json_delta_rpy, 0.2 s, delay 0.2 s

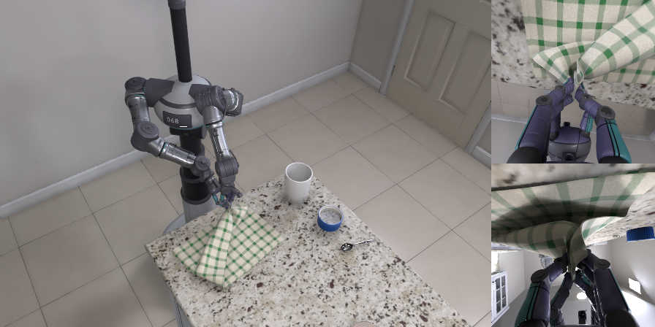R 348 240 988, 55 69 -47, -79 62 0, 0, tips 0 -6 97, 8 3 98, -8 4 99. L 349 242 1013, 0 0 -100, 79 -61 0, 0, tips 0 6 98, 8 -3 98, -8 -4 98. Camera 1253 469 2186, -68 -12 -73, -19 98 1

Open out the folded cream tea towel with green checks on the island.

{"left": {"grip": 0.60, "thumb": {"thumb_x": 0.0, "thumb_y": 3.9, "thumb_z": -0.4}, "index": {"index_x": 0.0, "index_y": -3.8, "index_z": -0.2}, "middle": {"middle_x": 0.0, "middle_y": -6.2, "middle_z": -1.1}}}
